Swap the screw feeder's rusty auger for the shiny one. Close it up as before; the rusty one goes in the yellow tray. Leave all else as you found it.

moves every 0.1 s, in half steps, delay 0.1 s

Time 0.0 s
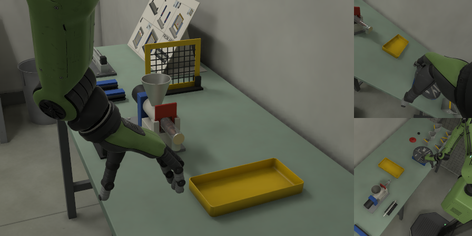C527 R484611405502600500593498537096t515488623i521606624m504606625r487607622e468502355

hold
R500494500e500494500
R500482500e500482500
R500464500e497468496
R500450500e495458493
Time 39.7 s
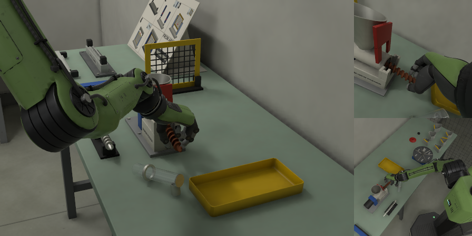C527 R499639493503598521593489536029t515524624i524568625m507568625r490541558e456579402

Ri499502500r500499506
R498500502m499500500
R494496513r500501503
R490494526498500502500
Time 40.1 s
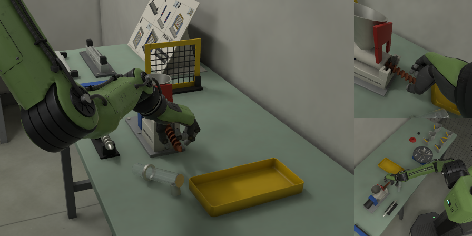C527 R499639493503598521593489536033t515523624i523570625m507571625r490540565e456579402

R487494534
R487494536498500502500
R488494530
R491496520498500502500
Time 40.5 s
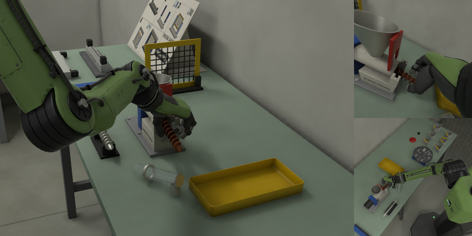C527 R496638500502598520593491536033t515523624i523571625m506571625r490540566e454583408

R494498511
hold
hold
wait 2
R502500498502500500500t500508500i500492500m500492500
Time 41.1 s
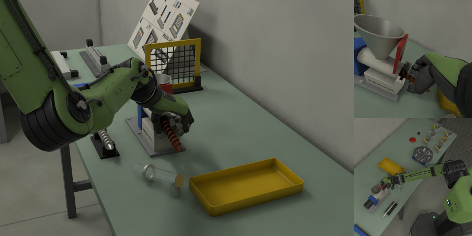C527 R495637502501598519593492536033t515523624i523571625m506571625r490540566e452585411

R503500495t500511500i500489500m500488500
Rt500511500i500488500m500488500
R500500500t500503500i500495500m500494500
Rt500504498i500498499m500498498
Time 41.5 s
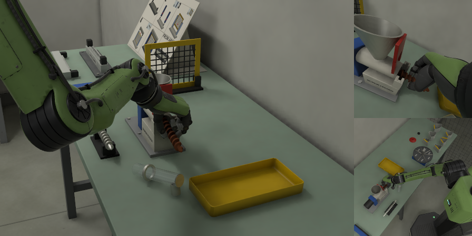C527 R496637502502598520593491536017t515530625i524562626m506562626r490540566e453584411

Rt501514495i499495497m500494496r500500498
Rt503524491i498490496m499490494r500500497
Rt503525491i498489496m499488495
Rr500500497
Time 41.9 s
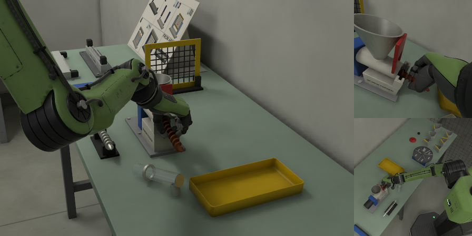C527 R496638502501598520593491536015t515531624i523561625m506561625r490540564e453584411

R502496498496500499500i499489496r500500497
R503494493491500497500
R503492491490500498500r500500497
R503490491490500498500
